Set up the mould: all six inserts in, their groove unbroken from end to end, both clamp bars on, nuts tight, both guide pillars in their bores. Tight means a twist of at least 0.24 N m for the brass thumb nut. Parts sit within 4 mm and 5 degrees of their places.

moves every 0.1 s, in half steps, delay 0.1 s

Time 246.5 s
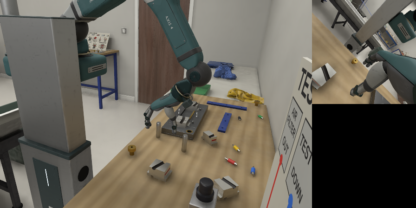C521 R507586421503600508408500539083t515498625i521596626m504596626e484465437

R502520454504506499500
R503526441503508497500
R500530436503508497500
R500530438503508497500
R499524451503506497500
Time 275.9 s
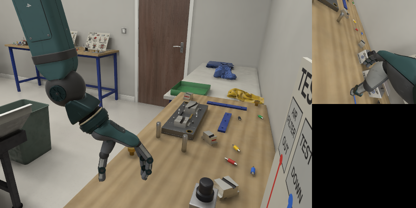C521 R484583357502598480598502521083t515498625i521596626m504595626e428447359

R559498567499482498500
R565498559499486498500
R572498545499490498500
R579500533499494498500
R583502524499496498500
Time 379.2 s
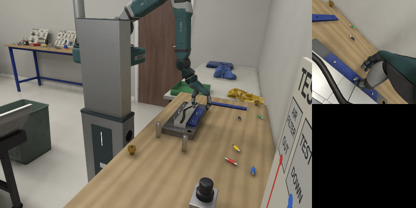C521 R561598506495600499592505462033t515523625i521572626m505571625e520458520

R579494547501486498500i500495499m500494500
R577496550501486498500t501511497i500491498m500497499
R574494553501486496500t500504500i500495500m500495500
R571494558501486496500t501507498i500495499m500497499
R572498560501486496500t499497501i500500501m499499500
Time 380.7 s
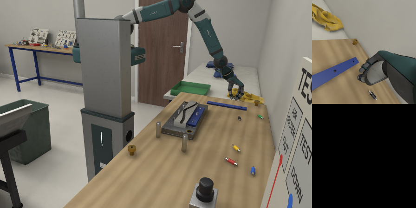C521 R620600549499600500600501497007t515536624i521558625m504558626e537476546

R567528550499492498500
R569532548500494500500
R563530543499494498500
R550524532499496498500
R535516522501498498500
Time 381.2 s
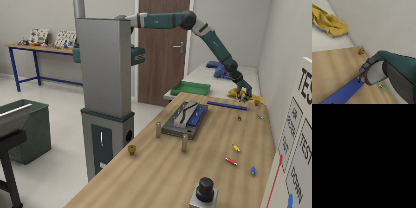C521 R638608561499600500600501504007t515536624i521558625m504558626e542497553

R520508513
R508504506
R502502501
hold
R500500500
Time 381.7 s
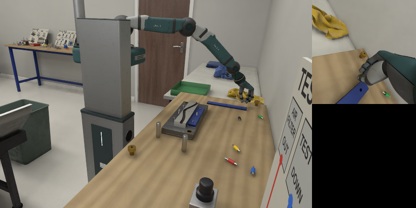C521 R642610564500600500600500505007t515536624i521558625m504558626e543505554

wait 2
R500504500
R502508499498498501500
R502514499
R501518498
R501520496
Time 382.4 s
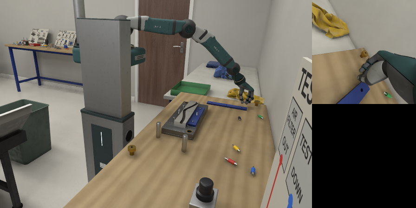C521 R643612564499600500600501506007t515536624i521558625m504558626e543507554

R503518495
R500516492
R497512488500502500500
R496506485
R495504483500502500500
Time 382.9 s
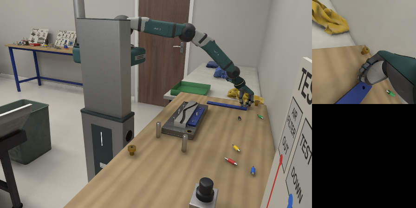C521 R643616561499600500600501505007t515536624i521558625m504558626e543512553

R493500481500504500500
R492500479
R494500479500504500500t498498501
R492500479
R492500479500502500500
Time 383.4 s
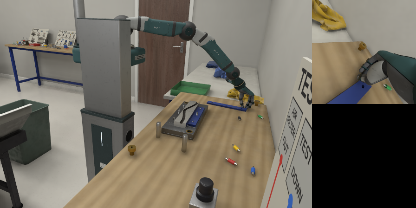C521 R641616556500600500600500502007t516536624i521558625m504558626e543510551

R493500481500502500500t497498501
R491500482500502500500
R491500482500504500500
R491498482
R489498480500502500500t498499500
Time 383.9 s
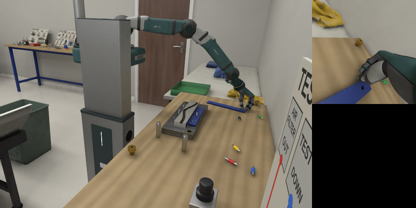C521 R639616551500600500600500499007t515536625i521558625m504558626e543507549

R489498480500502500500t498499499
R489498482500502500500
R489500482500502500500
R489500482500504500500
R489500482t499497500
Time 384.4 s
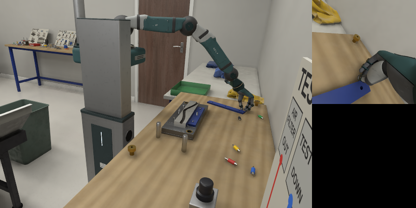C521 R636616546500600500600500497006t515537624i521558625m504558626e543503546

R487500483500502500500t499497501
R486500485500502500500
R486500485500502500500
R485502483501502502500t499497501
R485502483501502502500
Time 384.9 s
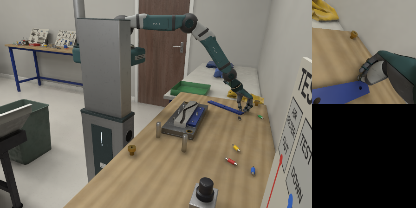C521 R633616542500600500600500494007t515536624i521558625m504558626e542500544

R486502485500502500500t499497501
R486502485500502500500
R484502488500502500500t499497501
R484500488500502500500
R484498488500502500500
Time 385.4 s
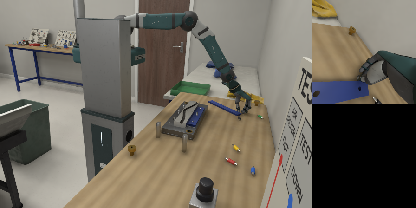C521 R629616538500600499600500492008t515535625i521558625m504558626e542498542

R484500488500502500500
R484500488500502500500
R482500488500502500500t499498500
R482500488500502500500
R483500490500502500500
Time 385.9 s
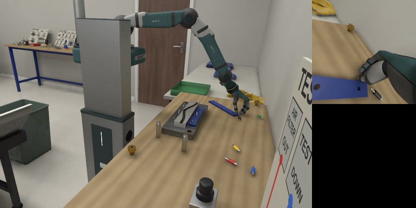C521 R624616535500600499599500490008t515535625i521558625m504558626e541494541

R481500491500502500500
R481500491500502500500
R483498490
R483498492501502502500
R486500493
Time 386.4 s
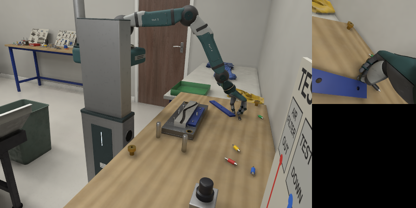C521 R620616533500600499599500488008t515535625i521558625m504558626e541491539

R488500495500502500500t500499500
hold
R496500499
hold
hold
hold
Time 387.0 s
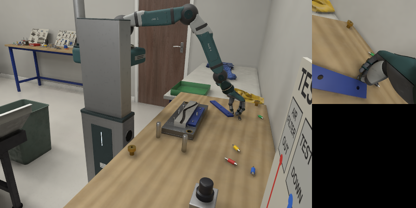C521 R617616532500600500599500487007t515536624i521558625m504558626e540490538

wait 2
R498498499
R494498500
R489500499
R485500500
R485502498
R485502498t499497501
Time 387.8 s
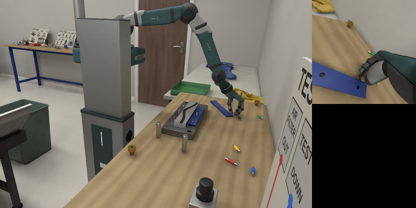C521 R615616532500600499599500487006t515536624i521558625m504558626e540489538

R483502498
R485500500500502500500
R488500501
R492500500t500497501
R494502500500500500500t500497501
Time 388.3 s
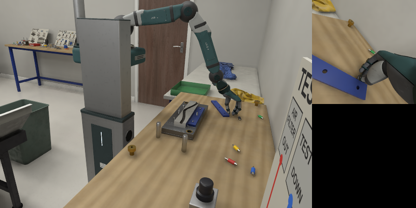C521 R612616531500600500599500486007t514536624i521558625m504558626e539487538

hold
hold
R500500500t501497501
R500498500
R502490501t501497500
R502480501t501492500i500505500m500506500
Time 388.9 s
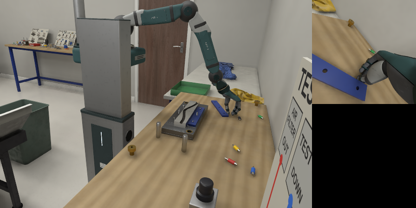C521 R611616531500600500599500486008t515535625i521558625m504558626e539487538

R502468506t500482499i500517500m500518500
R497460511500498500500t500497499i500505500m500505499
R490466523500496500500t499490499i500512500m500512499
R486476535500494500500t500488500i500514500m500514500
R482486540500492500500
